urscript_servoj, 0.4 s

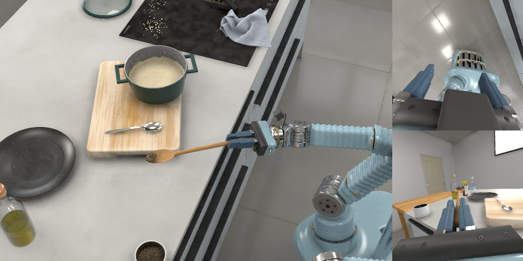R joints 52 -49 24 129 123 30 56, 408 -310 1054, 97 -13 20, -14 -99 6, 12. L joints -29 13 -6 59 -19 115 16, 424 203 961, 0 0 -100, 0 -100 0, 94. Torso joints 254. Camera 878 579 2284, -24 -60 -76, -92 40 -2
servoj([0.8993, -0.8528, 0.4170, 2.2516, 2.1466, 0.5281, 0.9802]) # right
rq_move(223) # right
servoj([-0.5109, 0.2240, -0.1073, 1.0257, -0.3294, 2.0146, 0.2804]) # left
rq_move(0) # left
set_torso([0.254])

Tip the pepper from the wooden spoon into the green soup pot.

servoj([0.9108, -0.8737, 0.3130, 2.2348, 2.0821, 0.4951, 1.0008]) # right
rq_move(254) # right
servoj([-0.5109, 0.2237, -0.1073, 1.0273, -0.3298, 2.0130, 0.2806]) # left
